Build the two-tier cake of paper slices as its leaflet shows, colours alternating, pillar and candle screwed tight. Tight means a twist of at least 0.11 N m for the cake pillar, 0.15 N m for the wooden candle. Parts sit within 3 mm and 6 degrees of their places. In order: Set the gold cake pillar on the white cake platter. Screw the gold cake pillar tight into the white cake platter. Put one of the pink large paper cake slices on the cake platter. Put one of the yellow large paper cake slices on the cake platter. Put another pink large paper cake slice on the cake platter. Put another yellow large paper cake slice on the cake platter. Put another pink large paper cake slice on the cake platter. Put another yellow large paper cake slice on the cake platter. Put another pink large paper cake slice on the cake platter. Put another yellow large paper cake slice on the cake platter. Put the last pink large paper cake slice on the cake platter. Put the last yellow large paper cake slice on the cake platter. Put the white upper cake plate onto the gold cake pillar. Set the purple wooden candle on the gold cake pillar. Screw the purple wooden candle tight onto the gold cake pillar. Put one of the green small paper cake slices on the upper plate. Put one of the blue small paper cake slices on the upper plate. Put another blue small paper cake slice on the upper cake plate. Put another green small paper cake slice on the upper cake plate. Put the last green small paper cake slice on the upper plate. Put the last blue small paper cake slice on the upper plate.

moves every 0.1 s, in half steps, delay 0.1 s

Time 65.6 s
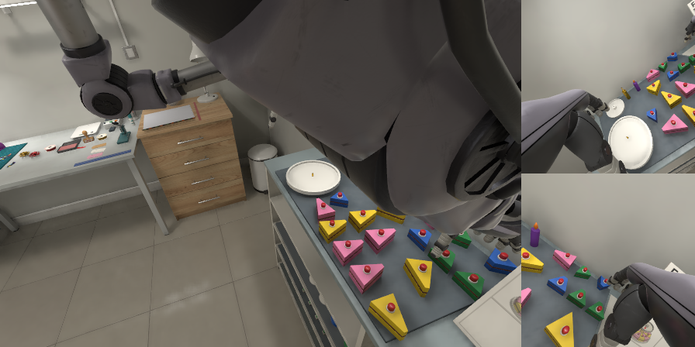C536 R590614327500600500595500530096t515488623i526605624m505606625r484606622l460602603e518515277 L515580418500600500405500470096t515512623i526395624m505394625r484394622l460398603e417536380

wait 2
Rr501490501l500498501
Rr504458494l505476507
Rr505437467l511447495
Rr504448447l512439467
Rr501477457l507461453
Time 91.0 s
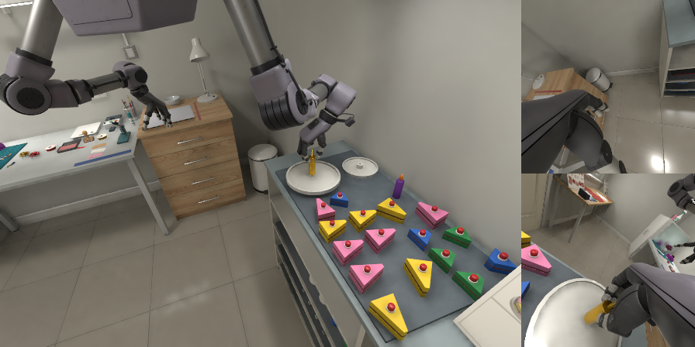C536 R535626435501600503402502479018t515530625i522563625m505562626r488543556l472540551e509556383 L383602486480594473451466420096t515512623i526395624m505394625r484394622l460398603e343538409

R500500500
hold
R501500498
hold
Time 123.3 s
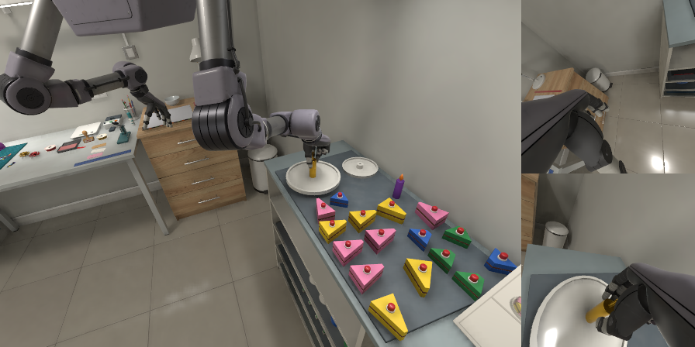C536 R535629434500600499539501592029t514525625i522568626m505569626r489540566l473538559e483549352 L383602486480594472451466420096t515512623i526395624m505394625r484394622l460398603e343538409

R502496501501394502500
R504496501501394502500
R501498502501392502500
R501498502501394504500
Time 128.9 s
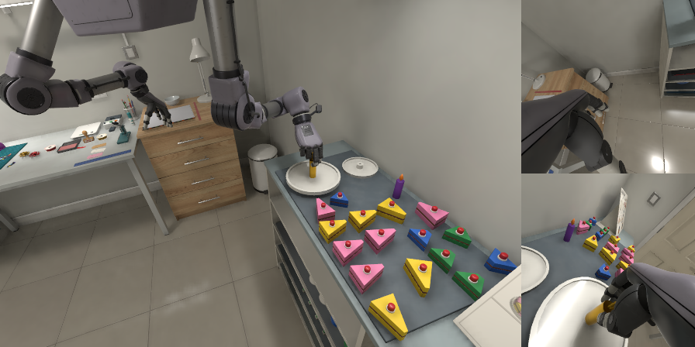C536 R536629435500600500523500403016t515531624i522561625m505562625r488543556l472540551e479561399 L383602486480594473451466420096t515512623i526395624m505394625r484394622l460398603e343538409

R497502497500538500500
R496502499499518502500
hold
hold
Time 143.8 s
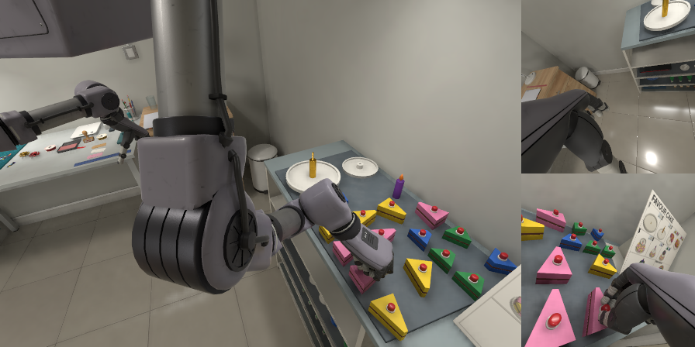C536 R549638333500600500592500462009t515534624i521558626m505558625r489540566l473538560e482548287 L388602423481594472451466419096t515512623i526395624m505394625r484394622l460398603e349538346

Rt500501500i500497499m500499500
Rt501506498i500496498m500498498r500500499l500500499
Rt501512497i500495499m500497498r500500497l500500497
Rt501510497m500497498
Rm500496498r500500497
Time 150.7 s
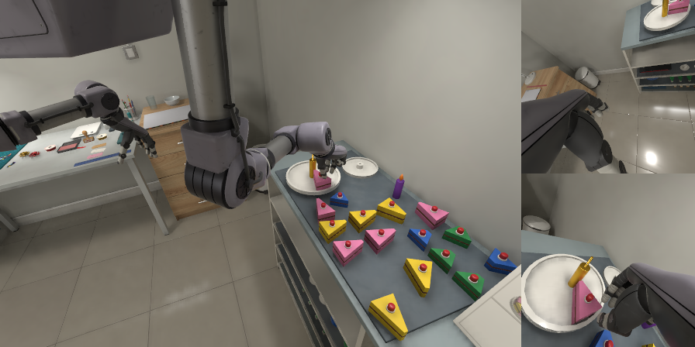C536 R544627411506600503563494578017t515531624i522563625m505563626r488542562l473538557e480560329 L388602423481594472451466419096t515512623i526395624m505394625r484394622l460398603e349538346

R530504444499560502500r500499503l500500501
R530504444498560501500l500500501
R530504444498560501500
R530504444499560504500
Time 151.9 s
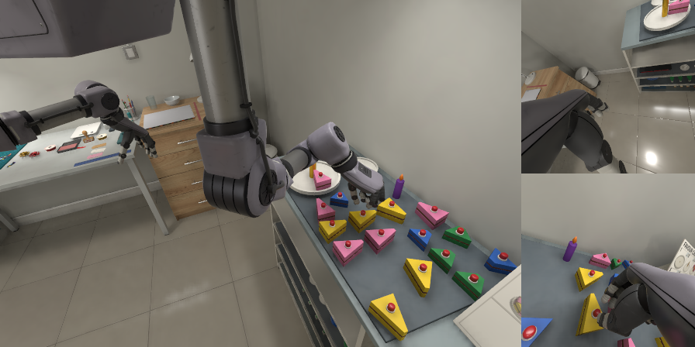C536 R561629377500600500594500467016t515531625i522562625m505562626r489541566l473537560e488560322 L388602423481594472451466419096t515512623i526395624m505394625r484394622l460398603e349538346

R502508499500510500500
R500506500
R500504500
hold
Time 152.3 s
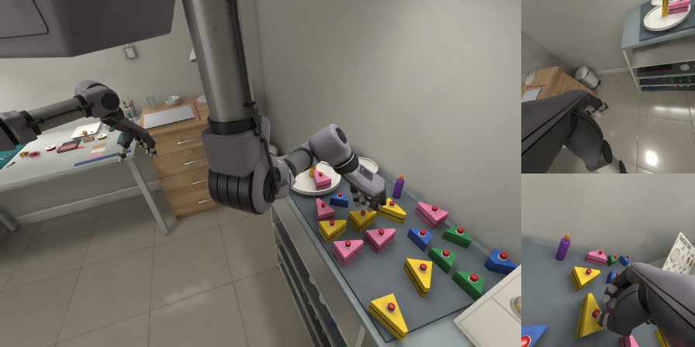C536 R562631377500600500592500461016t515531625i522562625m505562626r489541566l473537560e490560324 L388602423481594472451466419096t515512623i526395624m505394625r484394622l460398603e349538346

hold
hold
R500516500
R500530500
R500528500
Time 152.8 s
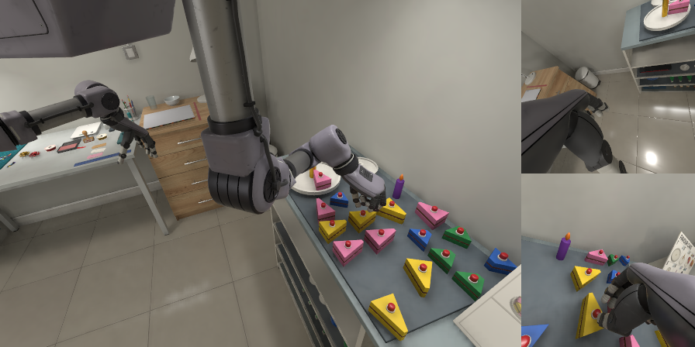C536 R562632377500600500592500461016t515531625i522562625m505562626r489541566l473537560e490561324 L388602423481594472451466419096t515512623i526395624m505394625r484394622l460398603e349538346

R502522501
R502516501
R500508500
hold
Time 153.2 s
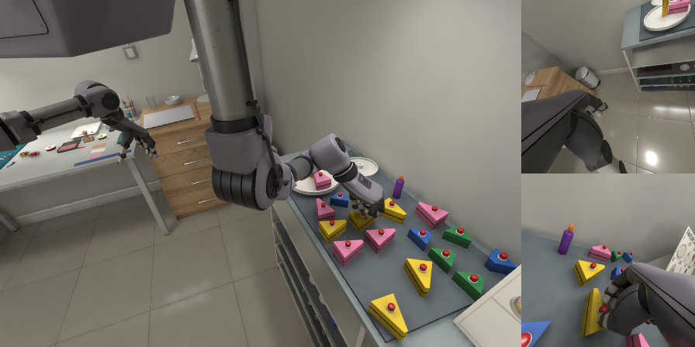C536 R562637377500600500592500461016t515531625i522562625m505562626r489541566l473537560e491561326 L388602423480594472451466419096t515512623i526395624m505394625r484394622l460398603e349538346

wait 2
Rt500502500i500498500m500498500
Rt500505500i500495500m500494500
Rt500505500i499495500
Rt500505500i499494500m500494500
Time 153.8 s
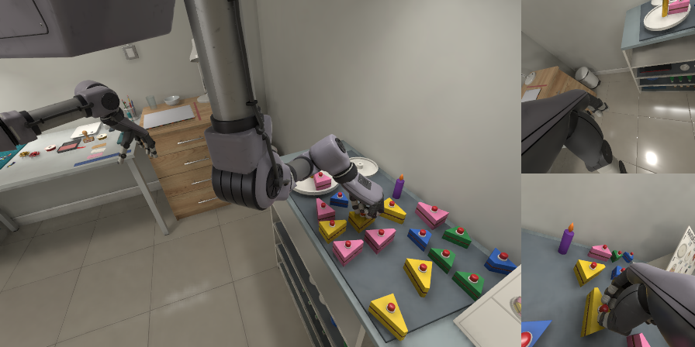C536 R562638377500600500592500461012t515533625i522560626m505560626r489541566l473537560e491561326 L388602423481594472451466419096t515512623i526395624m505394625r484394622l460398603e349538346

Rt500500499i500499500m500494500
Rt500502499i500498499m500496499
Rt501507498i500496498m500498498l500500499
Rt501512497i500495498r500500497l500500497
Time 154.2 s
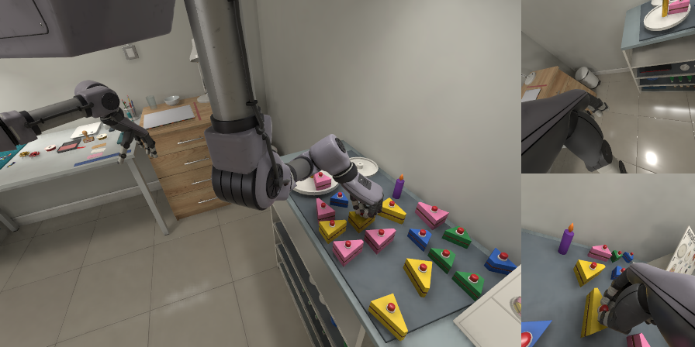C536 R562638377500600500592500461008t515533625i521558626m505554626r489541566l473537560e491561326 L388602423481594472451466419096t515512623i526395624m505394625r484394622l460398603e349538346

Rm500498498
Rr500500497
Rt501509497i499494498m500496498r500500497l500500498
Rl500500498
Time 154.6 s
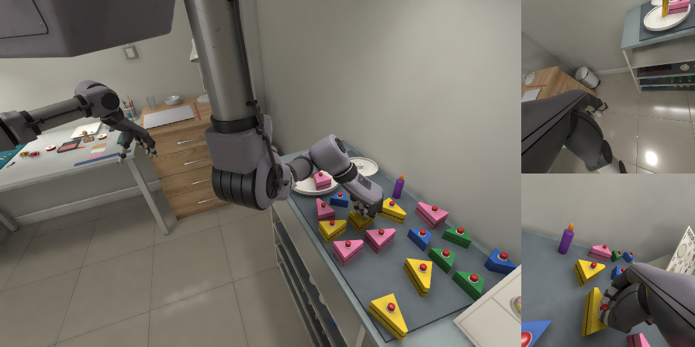C536 R562638377500600500592500461006t515536624i521558625m505555625r489541563l473537557e491561326 L388602423480594472451466419096t515512623i526395624m505394625r484394622l460398603e349538346

Rt501508498r500500497l500500498
R499498502r500501497l500500498
R499484502
R499468502500496500500r500501498l500501498
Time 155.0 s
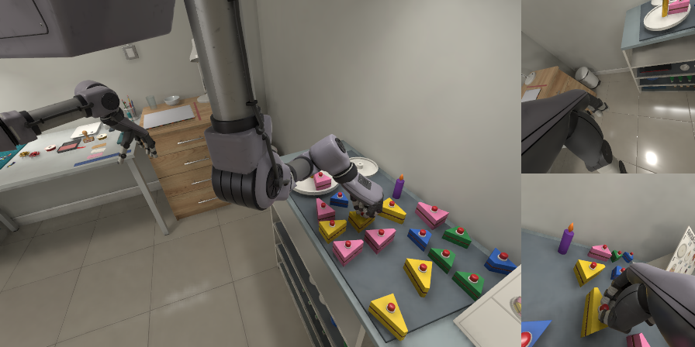C536 R562638377500600500592500461006t515536624i521558625m505555625r488541559l473537554e491561326 L388602423480594472451466419096t515512623i526395624m505394625r484394622l460398603e349538346

R499462504500484500500
R500460508498468499500r500501498
R498456516498452499500
R493454525500442500500t501509497m500498499l500501499
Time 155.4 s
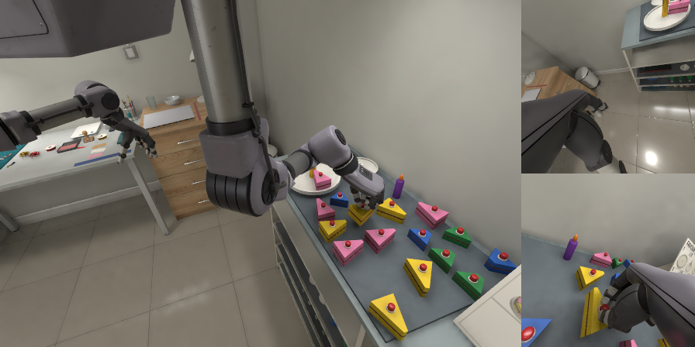C536 R561630378500600499596500473005t515536625i521558625m505554625r488542557l473538552e489560322 L388602423481594472451466419096t515512623i526395624m505394625r484394622l460398603e349538346

R490460537501438498500
R488472544501438498500t501511497i499493498m500497499
R486482550501438498500i499492498l500501499
R486488552501438498500t502512496m500496498
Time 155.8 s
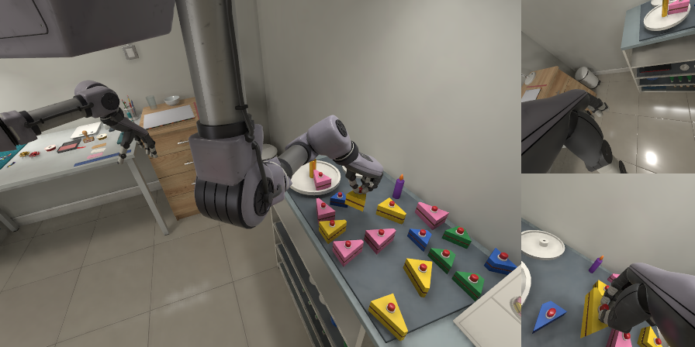C536 R559621385502600499598499519005t515536624i521558626m505554625r488543556l472539552e487559316 L388602423480594472451466419096t515512623i526395624m505394625r484394622l460398603e349538346

R487494554502436501500
R486496556502436501500
R487496554502438499500
R487498554502438499500
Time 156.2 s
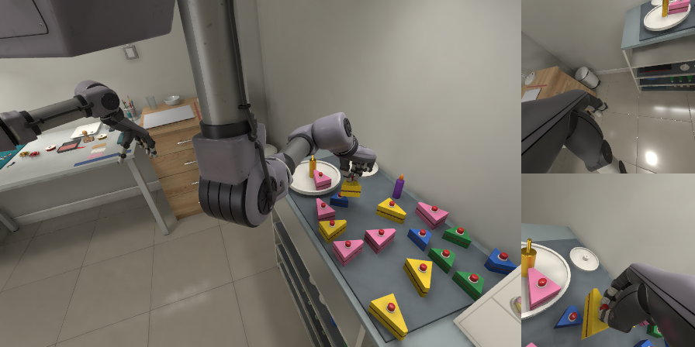C536 R556620397503600500578498562004t515536624i521558626m505554625r488543556l472540551e488559317 L388602423481594472451466419096t515512623i526395624m505394625r484394622l460398603e349538346

R489498555502436501500
R489498555502436501500
R487498554502438501500
R485500554502438501500i499491497
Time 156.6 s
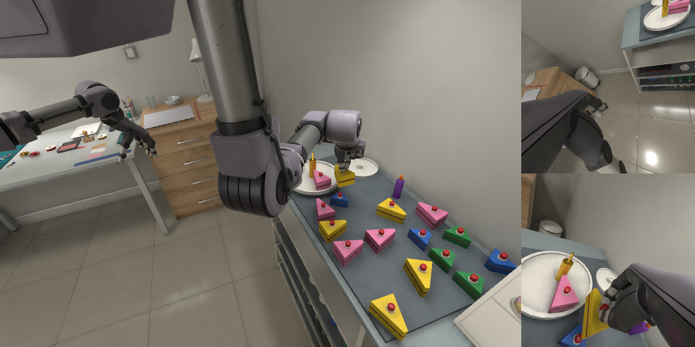C536 R554619409504600503540496591004t515537624i521558626m505554625r488543556l472540551e495560322 L388602423481594472451466419096t515512623i526395624m505394625r484394622l460398603e349538346

R487498553501440502500
R491498547501446502500
R494502536501458502500
R495506526501466502500
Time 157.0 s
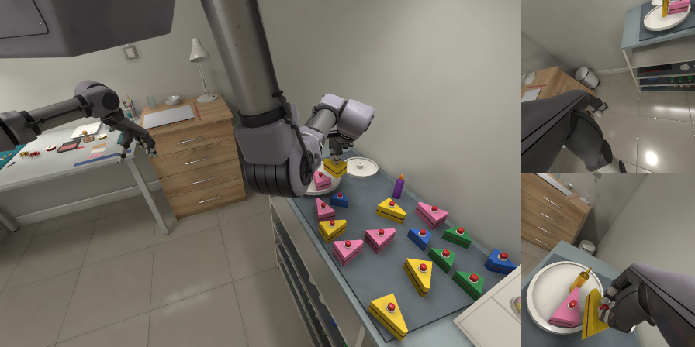C536 R551619420502600505497495600004t515536624i521558626m505554625r488543556l472540551e504560331 L388602423481594473451466419096t515512623i526395624m505394625r484394622l460398603e349538345

R496508513502478501500
R498508506500486500500
R500508500t502509497m500498499
R502504499t502507498i499492497m500499500
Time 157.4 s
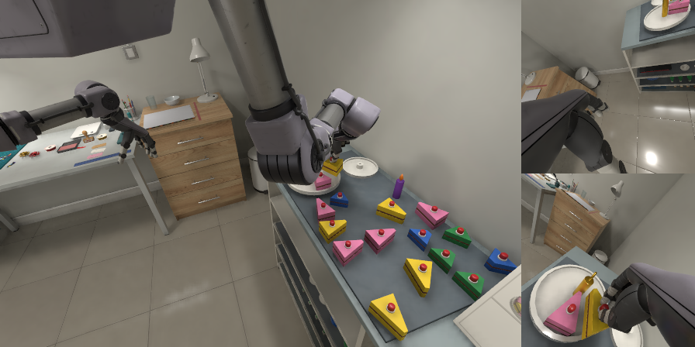C536 R550620424501600506478494597004t515536624i521558626m505554625r488543556l472540551e509559336 L388602423480594472451466419096t515512623i526395624m505394625r484394622l460398603e349538345

R501502498
Rt501508498
hold
hold
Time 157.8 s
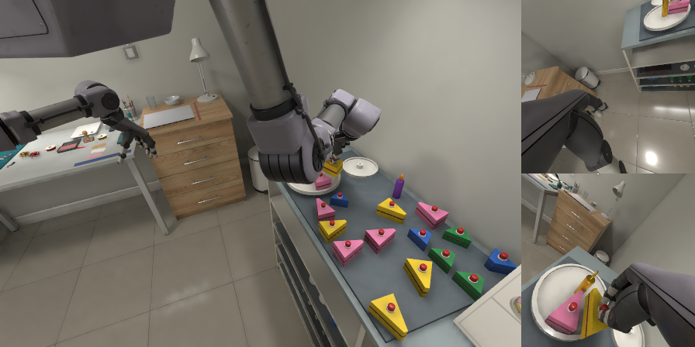C536 R550621424501600506478495597005t515536624i521557626m505554625r488543556l472540551e509559336 L388602423480594472451466419096t515512623i526395624m505394625r484394622l460398603e349538346

R501514504500504506500t502510497
R500528508502506509500
R495534509502504507500
R490532507t502511497m500498499
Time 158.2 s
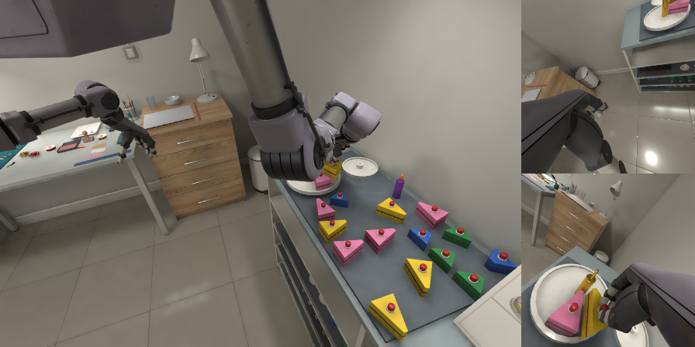C536 R550624425497600506480493598005t515536624i521557626m505554625r488543556l472540551e510558338 L388602423480594472451466419096t515512623i526395624m505394625r484394622l460398603e349538346

R488524505i499492497
R491518504t502512496i499491497
R494516500m500497499
R497514497
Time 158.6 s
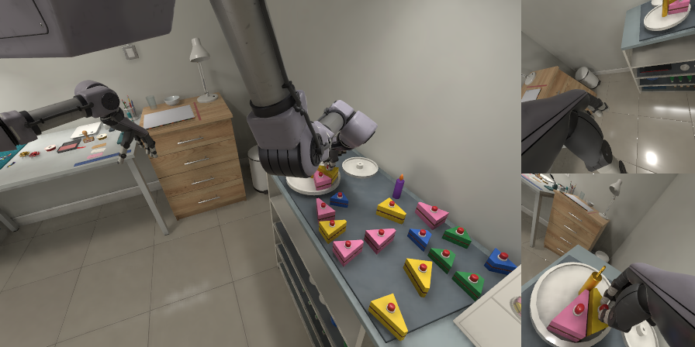C536 R548630426496600507481493598005t515536624i521558626m505554625r488543556l472540551e509558340 L388602423480594472451466419096t515512623i526395624m505394625r484394622l460398603e349538346

R499512496
R499510496
R500506500
R501506498
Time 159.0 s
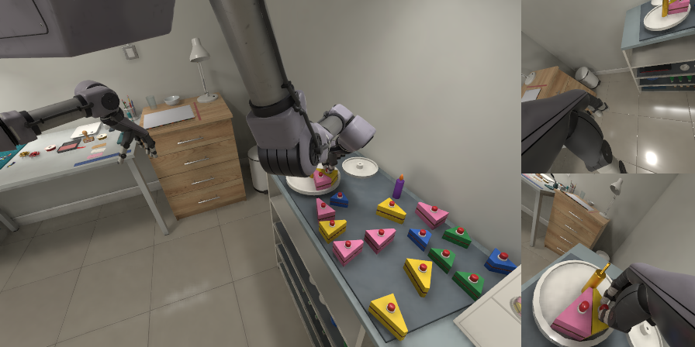C536 R547632426496600507481492598004t515536624i521557626m505554625r488543556l472540551e508558341 L388601423481594472451466419096t515512623i526395624m505394625r484394622l460398603e349538346

hold
hold
R500500500
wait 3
R500500500
Rm500499499
hold
hold
Rt501511497
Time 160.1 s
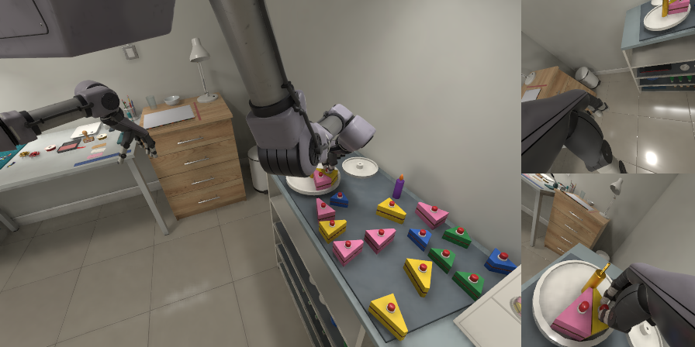C536 R547632426496600507481493598004t515536624i521557626m505554625r488543556l472540551e508559341 L388602423480594472451466419096t515512623i526395624m505394625r484394622l460398603e349538346

Rt501505499i500496499m500499500
Rt501500500i500501500m500499500
Rt500499500m500501500
hold
Rt500499500i500501500m500502500
Rt500499500i500501500m500502500
Rt500495500i501505500m500506500r500500501l500500501
Ri500504499m500507500r500499505l500499504
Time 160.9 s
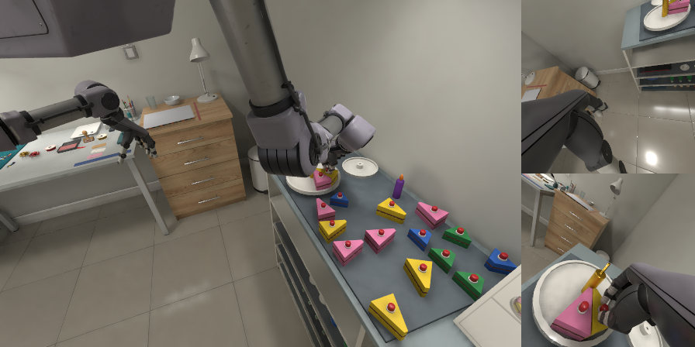C536 R547632426496600507481493598010t515533625i522560626m505556625r488543556l472540551e508558341 L388602423480594472451466419096t515512623i526395624m505394625r484394622l460398603e349538346

Rt500498499i500502499m500505500
Rt500501500r500499505l500499505
R501492498r500499505l500499504
R501480496l500499504
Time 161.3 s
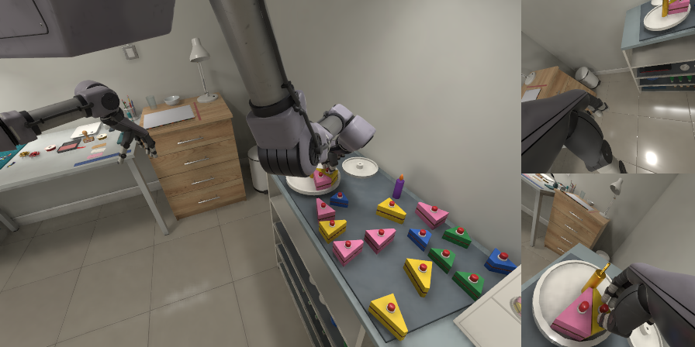C536 R547632426496600507481493598017t515531624i522563625m505562625r488541562l473539556e508558341 L388602423480594472451466419096t515512623i526395624m505394625r484394622l460398603e349538346

R496476484498506499500r500499503l500499503
R490478468498518499500
R480488447498530499500
R473498426496542499500
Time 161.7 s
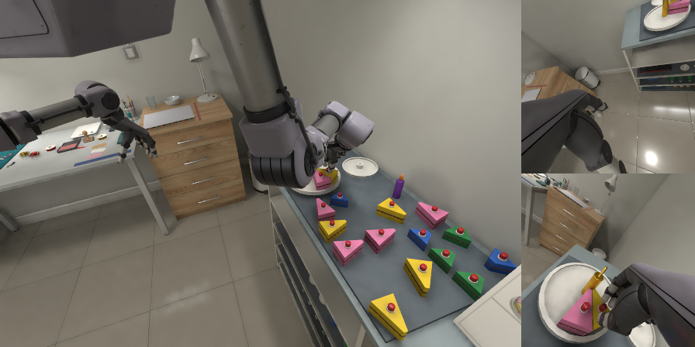C536 R546627421497600506490494599016t515532625i522563625m505562625r489540566l473538559e506559335 L388602423481594472451466419096t515512623i526395624m505394625r484394622l460398603e349538346

R470504415494548498500
R469506408494552498500
R472506415496550499500
R473506424496544499500
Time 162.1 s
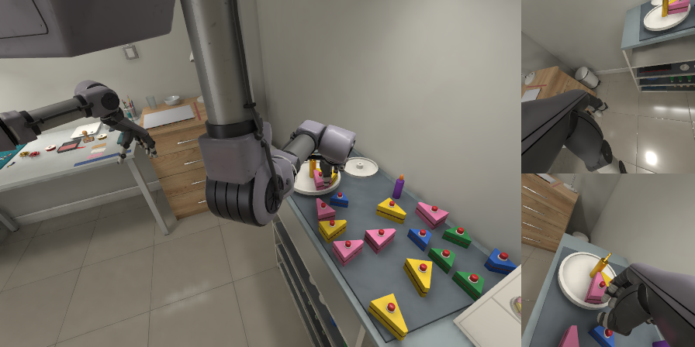C536 R540628402499600503526497597016t515532625i522563625m505562625r489540566l473538560e490559317 L388602423481594472451466419096t515512623i526395624m505394625r484394622l460398603e349538346

R478508438496538499500
R484508452496530499500
R490510468498520499500
R494512484498512499500
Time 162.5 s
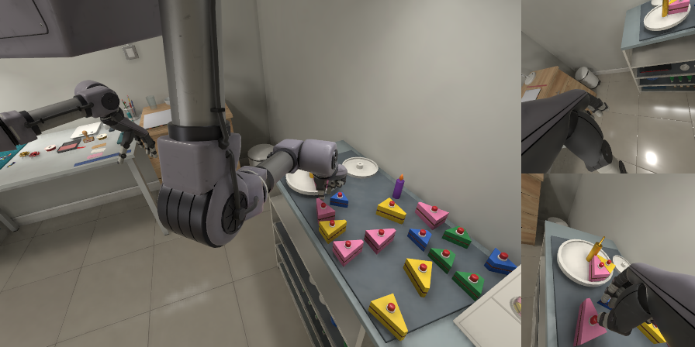C536 R535629389500600501550499586016t515532625i522563625m505562625r489540566l473538560e478556307 L388602423480594472451466419096t515512623i526395624m505394625r484394622l460398603e349538346

R497512495498506501500
R500508500
hold
hold
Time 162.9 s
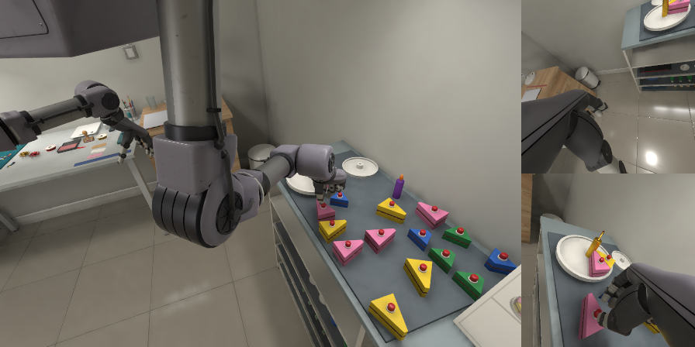C536 R535631388499600500554500584016t515532625i522563625m505562625r489540566l473538560e477556307 L388602423481594472451466419096t515512623i526395624m505394625r484394622l460398603e349538346

R500504500
R500516500
R501526502
R499528502
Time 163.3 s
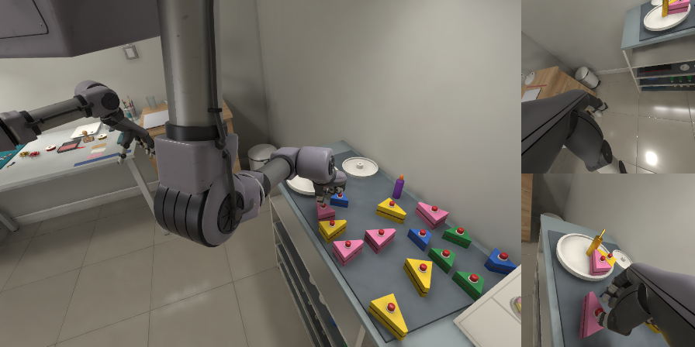C536 R535633388499600500554501584016t515532625i522563625m505562625r489540566l473538560e477556307 L388602423480594472451466419096t515512623i526395624m505394625r484394622l460398603e349538346

R499522502501502498500
R498516499
R498508499500500500500
hold
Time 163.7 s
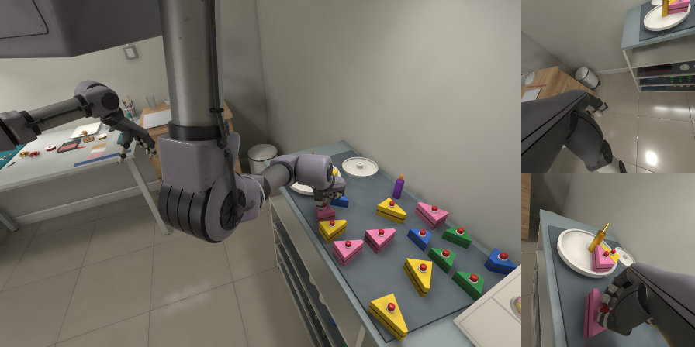C536 R535638388500600500554500584016t515532625i522563625m505562625r489540566l473538560e477557309 L388602423480594472451466419096t515512623i526395624m505394625r484394622l460398603e349538346

hold
Rt500503500i500499500m500499500
Rt500506500i500496500m500496500
Ri500496500
Rt500506499i500495500m500496500
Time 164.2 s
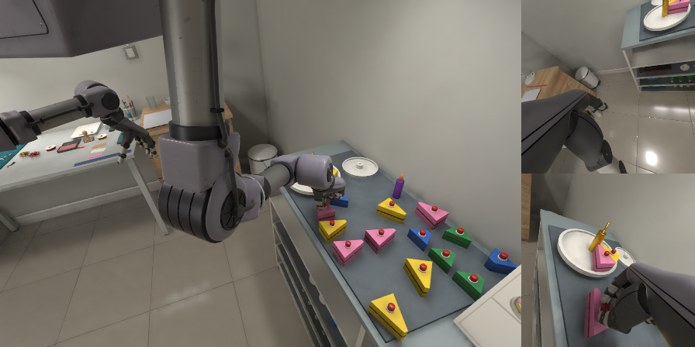C536 R535638388500600500554500584010t515535625i522561625m505560625r489540566l473538560e477557309 L388602423481594472451466419096t515512623i526395624m505394625r484394622l460398603e349538346

Rt500501499i500495500m500500501
Ri500495500
Rt501504499i500499499m500498499
Rt501510498i500498499m500496498r500500499l500500498
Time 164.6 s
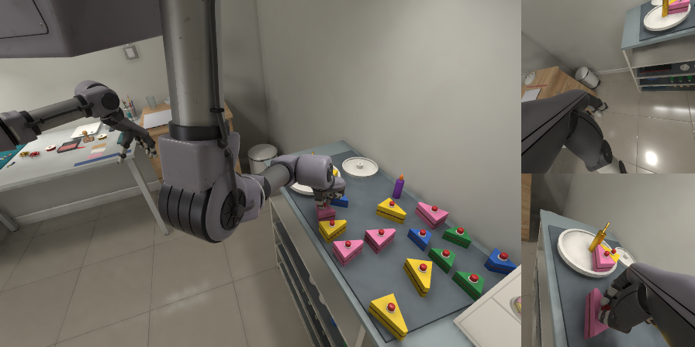C536 R535638388500600500554500584008t515535624i521557626m505560626r489540566l473538560e477557309 L388602423480594472451466419096t515512623i526395624m505394625r484394622l460398603e349538346

Ri500499499r500500497
Ri500497499l500500497
Rt501508497m500496498r500500497
Rm500495498r500500497l500500498
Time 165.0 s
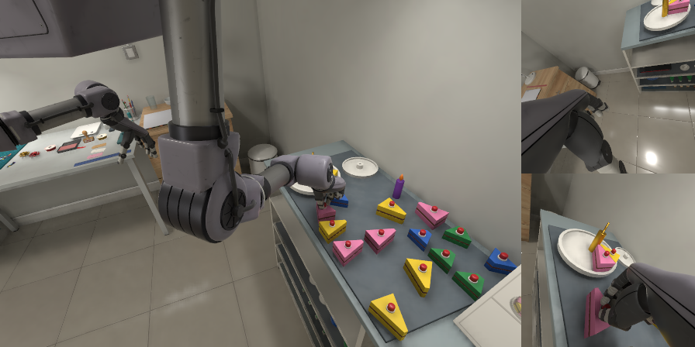C536 R535638388500600500554500584006t515538625i521558625m505559626r489540563l473538557e477557309 L388602423480594472451466419096t515512623i526395624m505394625r484394622l460398603e349538346

Rl500500498
R500498500r500500497l500500498
R500484500
R502464501500496500500r500501497l500501498
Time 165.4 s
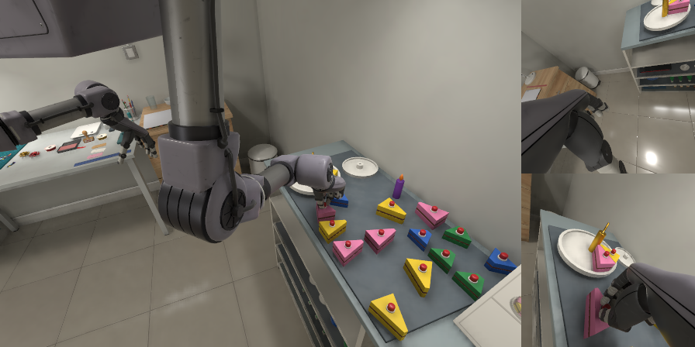C536 R535637388500600500554500584006t515538624i521558625m505559626r489540559l473538555e477557309 L388602423480594472451466419096t515512623i526395624m505394625r484394622l460398603e349538346

R504440507501480498500
R509422519501460498500
R518416538502448499500i500496499r500501499l500501498
R528426556502446501500t501509497i500495498
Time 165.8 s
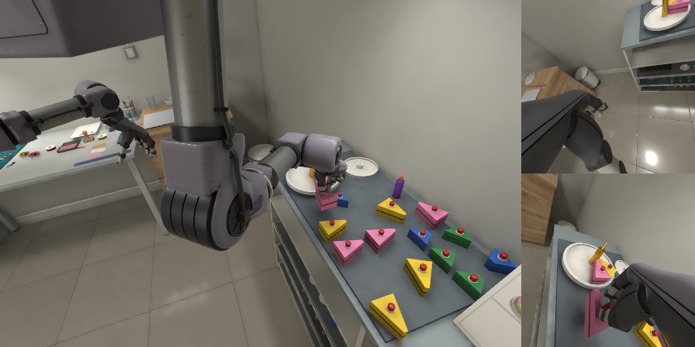C536 R536623391501600500536499593006t515538624i521558625m505559626r488541557l473539553e480556305 L388602423481594472451466419096t515512623i526395624m505394625r484394622l460398603e349538346

R538444571502444501500t501510497m500494497r500501499
R547464584502442501500r500501499l500501499
R550480591502440501500
R550492591502442501500
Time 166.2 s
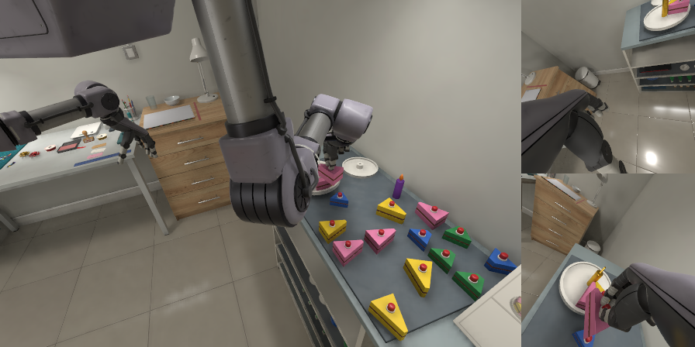C536 R545613407501600502494498600005t515538624i521557625m505559625r488543556l472540551e499558314 L388602423481594472451466419096t515512623i526395624m505394625r484394622l460398603e349538346

R551496593504442501500
R550498591504444501500
R537508577502452501500
R520518564502460501500
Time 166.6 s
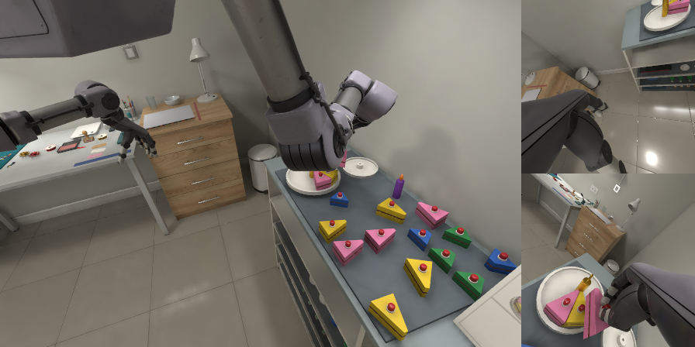C536 R555613426499600504453496588005t515538624i521557625m505559625r488543556l472540551e518556339 L388602423480594473451466419096t515512623i526395624m505394625r484394622l460398603e349538345

R500528544502466501500
R485532523502472501500
R483528510502480501500
R489518503501490498500
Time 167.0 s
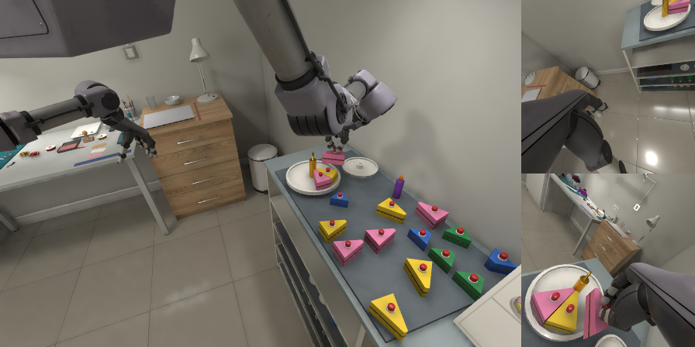C536 R554619435497600505433494574005t515538624i521557625m505559625r488543556l472540551e523550358 L388602423480594473451466419096t515512623i526395624m505394625r484394622l460398603e349538345

R494510498
R494506498500498500500
hold
R500500500
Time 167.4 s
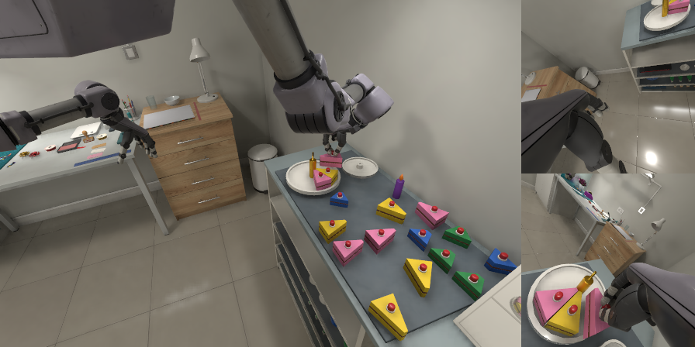C536 R553621435498600505430495572005t515538624i521557625m505559625r488543556l472540551e523549360 L388602423480594472451466419096t515512623i526395624m505394625r484394622l460398603e349538346

hold
hold
R499512498504500499500
R497526497506498500500
R491532495
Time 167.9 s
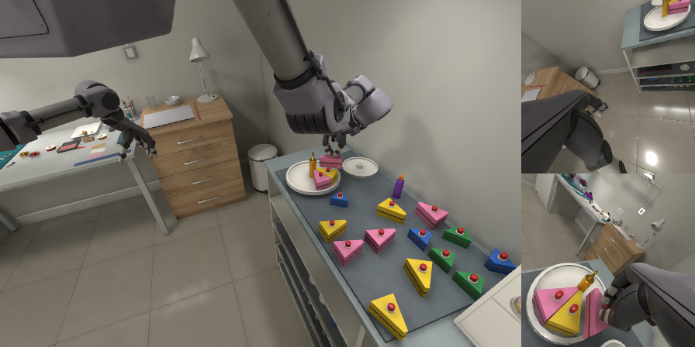C536 R553623434498600507430493571005t515538624i521557625m505559625r488543556l472540551e522550360 L388602423481594472451466419096t515512623i526395624m505394625r484394622l460398603e349538346

R488530499502500501500
R488526499
R490518497t500510497m500493497
R497514497
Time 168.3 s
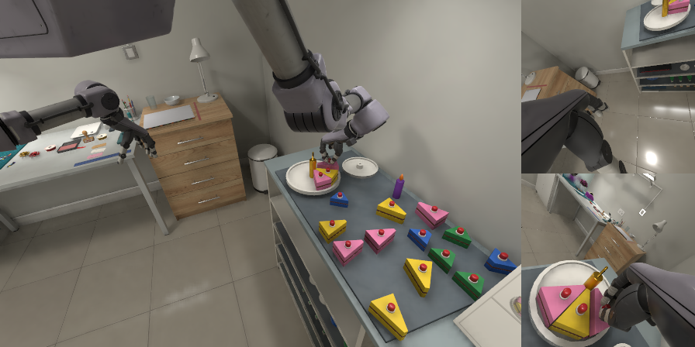C536 R550630434497600508430492571005t515538624i521557625m505559625r488543556l472540551e522549362 L388602423480594472451466419096t515512623i526395624m505394625r484394622l460398603e349538346

R499514496
R501512496
R501508498
R500506500
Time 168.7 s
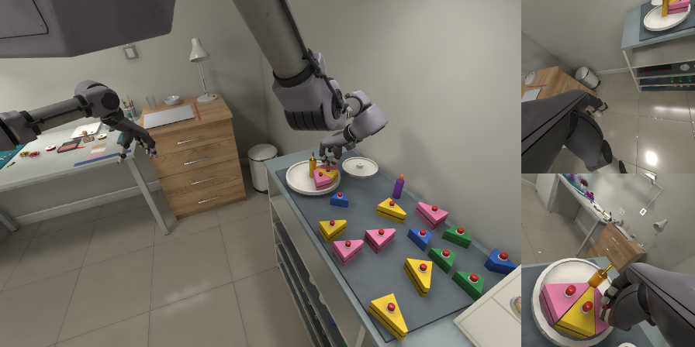C536 R550632433497600508430492571005t515538624i521557625m505559625r488543556l472540551e522549362 L388602423481594472451466419096t515512623i526395624m505394625r484394622l460398603e349538346

hold
R500502500
hold
hold
R500500500
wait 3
Rt500506498i500498499m500496498
Rt500501500i500499500m500499500
Rt500499500i500501500m500501500
hold
Rt500499500i500501500m500501500
Rt500499500i500501500m500501500
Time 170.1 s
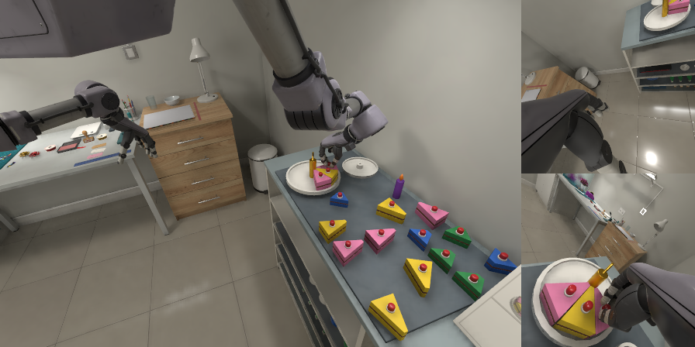C536 R550633433497600508430492571008t515536624i521558625m505561626r488543556l472540551e522549363 L388602423481594472451466419096t515512623i526395624m505394625r484394622l460398603e349538346

Rt500496500i500504500m500504500
hold
Rt500496500m500502500
Ri500499500m500499500
R500494500i500499500
